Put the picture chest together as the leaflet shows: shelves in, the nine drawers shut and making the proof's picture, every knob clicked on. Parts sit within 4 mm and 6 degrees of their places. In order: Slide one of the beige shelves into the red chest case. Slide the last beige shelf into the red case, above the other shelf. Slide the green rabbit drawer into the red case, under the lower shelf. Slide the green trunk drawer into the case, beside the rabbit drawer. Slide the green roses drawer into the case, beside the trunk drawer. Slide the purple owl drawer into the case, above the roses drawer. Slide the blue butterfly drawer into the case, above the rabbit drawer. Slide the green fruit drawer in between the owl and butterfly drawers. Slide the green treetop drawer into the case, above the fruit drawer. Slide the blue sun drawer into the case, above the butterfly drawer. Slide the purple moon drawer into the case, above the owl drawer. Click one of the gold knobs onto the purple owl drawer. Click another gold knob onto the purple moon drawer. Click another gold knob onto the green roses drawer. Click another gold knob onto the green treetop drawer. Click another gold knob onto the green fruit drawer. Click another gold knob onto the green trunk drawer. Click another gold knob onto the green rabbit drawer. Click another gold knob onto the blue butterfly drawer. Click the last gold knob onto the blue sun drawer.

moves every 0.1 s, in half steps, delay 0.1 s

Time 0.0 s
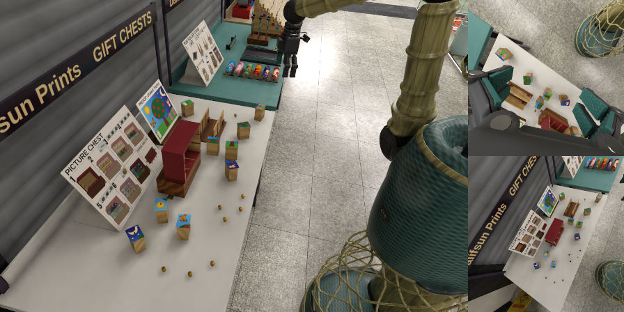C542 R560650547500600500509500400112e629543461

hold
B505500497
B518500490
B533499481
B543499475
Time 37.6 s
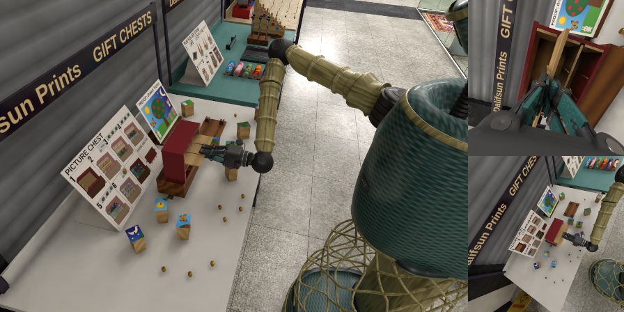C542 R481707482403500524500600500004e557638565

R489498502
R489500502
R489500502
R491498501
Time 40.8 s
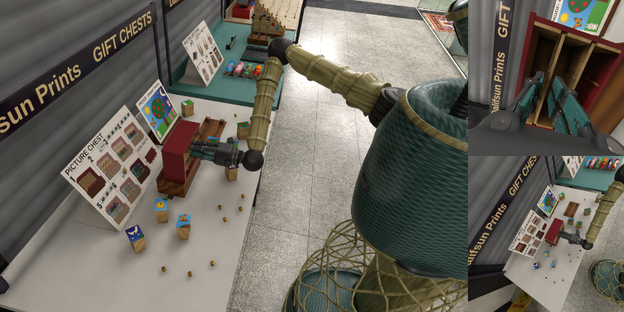C542 R472707484403499524499600500020e556637564

R544440505511488531500
R529434512513488530500
R515456509509492521500
R504482502504496509500
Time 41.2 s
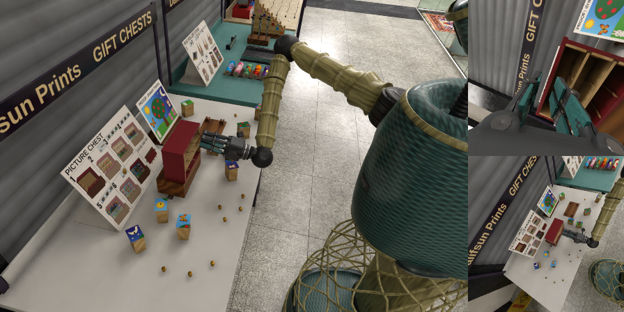C542 R482696485403479515479598507026e563636569

R499498498
hold
R503494501501498502504
R504470509508492512500e519484511
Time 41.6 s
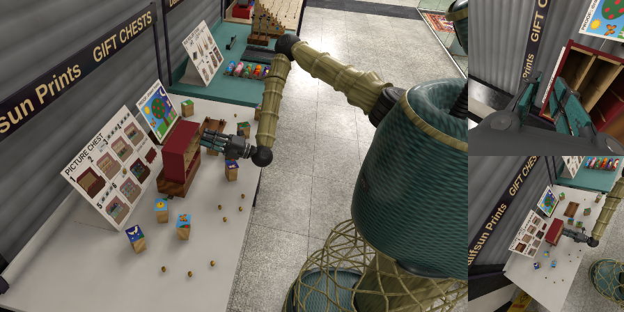C542 R483694486404474513475597508027e565635570

R505446518515486523505
R505440526519480526500
R503446527520478523503
R497452528522478522500
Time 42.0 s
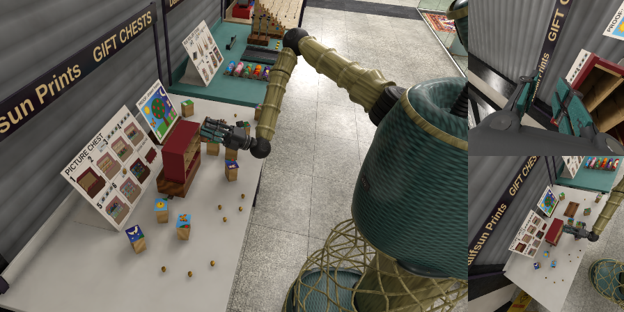C542 R484683490409460498460590515037e573631575

R493458529524476518504
R489468531524474515500
R490474533525474512503
R487482535527474511500
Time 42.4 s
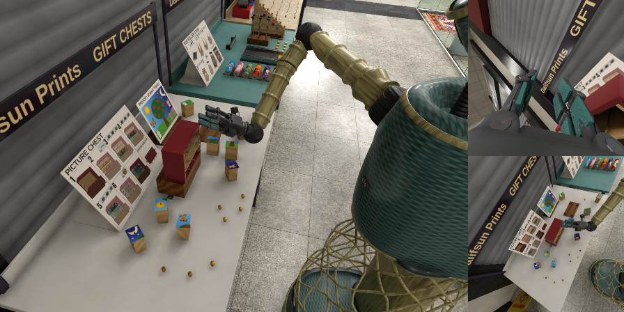C542 R482675497417450474445581521045e587627582

R484486537527474508503e545482514
R481492536529474505500
R483496535530476502503
R482502538529476500500
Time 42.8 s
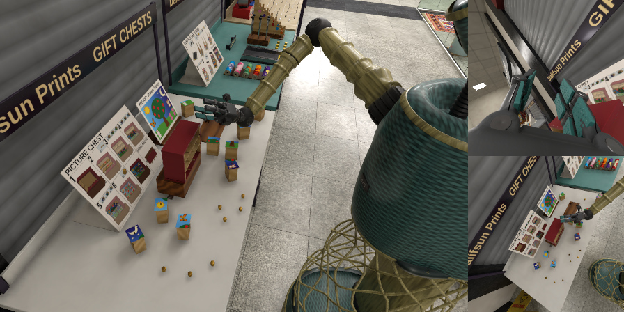C542 R478672505427454449436573526051e597623585

R480506539528476499503
R479510538528476496500
R478512539530478495500
R479514540532480494500
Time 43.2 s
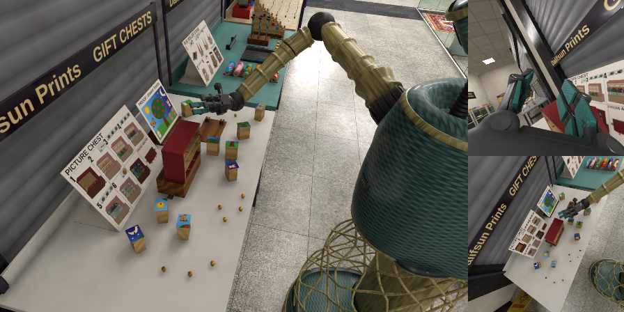C542 R474675514438469428433568529055e598616584

R479518540531480492505
R478520543531480492500e448444465
R476522544529480490503
R476524544531482489500
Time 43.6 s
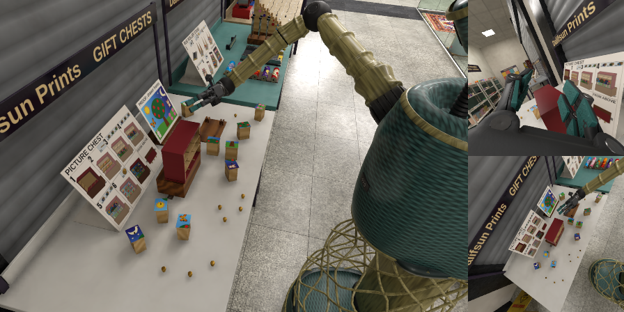C542 R470678523448488416432565533060e590605578

R478528546531484489500
R480530549533484488500
R478532550533484488500
R478532550533486488500
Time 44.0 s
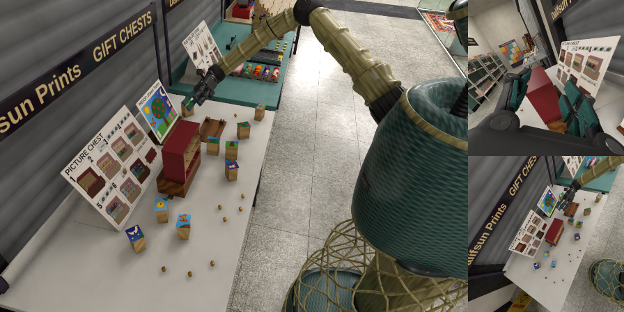C542 R465685536461517409433562541063e577597570

R479534555533488488504
R480536556533488488500
R478536558534488487500
R479538559534490487497
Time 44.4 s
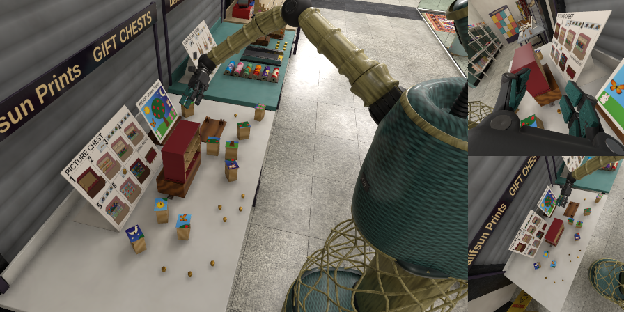C542 R460693549473543414434557549067e565595560

R482536560534492487500
R484538566536492489500
R483538569537492490500
R483540569537494490500
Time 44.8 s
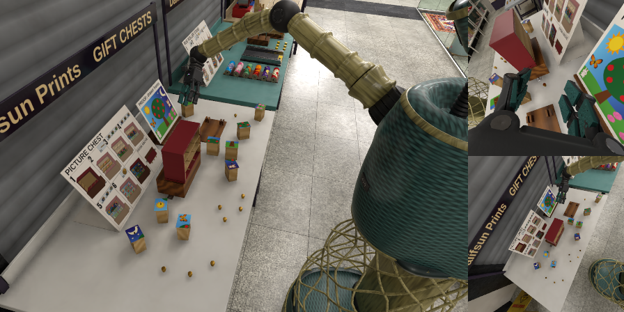C542 R456701564484566427435549558064e553599552

R483538569537494490500
R484536570537494490500
R485536572537496490500
R488536573536498493500
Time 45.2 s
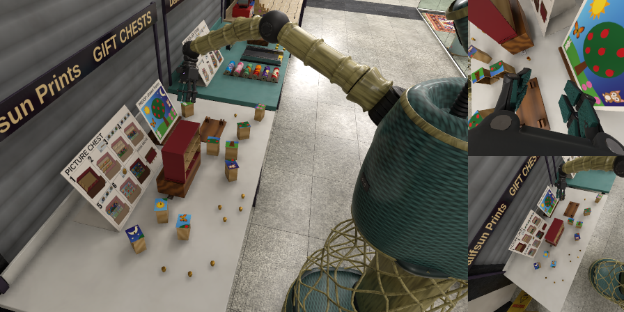C542 R452709581492584447436537567064e543606545

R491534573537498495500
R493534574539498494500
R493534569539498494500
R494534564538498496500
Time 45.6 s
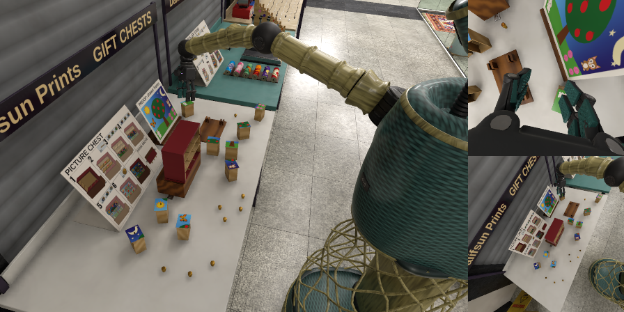C542 R450716598498596472436520574064e537616541

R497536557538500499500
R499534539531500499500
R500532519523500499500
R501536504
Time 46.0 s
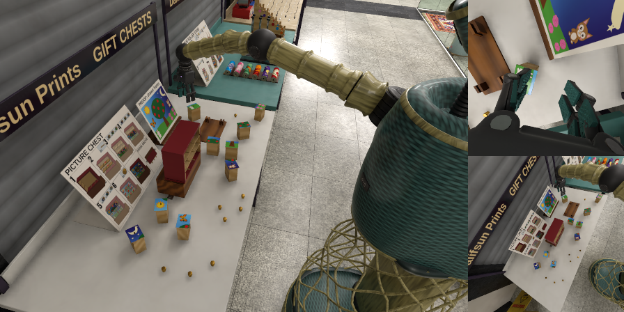C542 R449723609500600496436503577064e533620537

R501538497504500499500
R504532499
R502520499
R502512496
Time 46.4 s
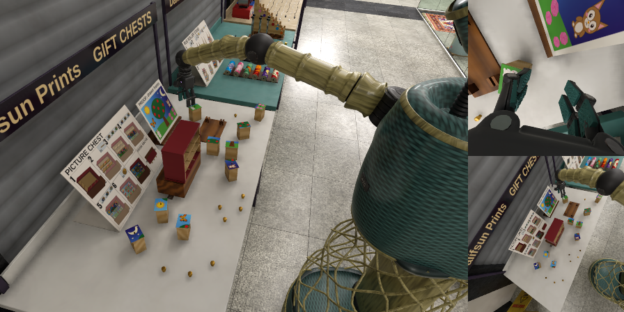C542 R449729610500600500436500577064e531624535

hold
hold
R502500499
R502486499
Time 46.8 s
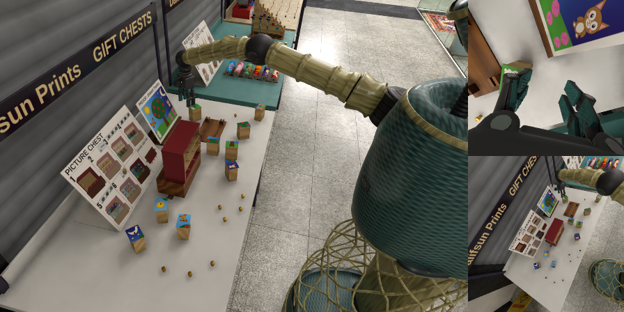C542 R449729609501600500436501577064e531625535

R506468494
R513458487
R523466477
R532484469500502500500
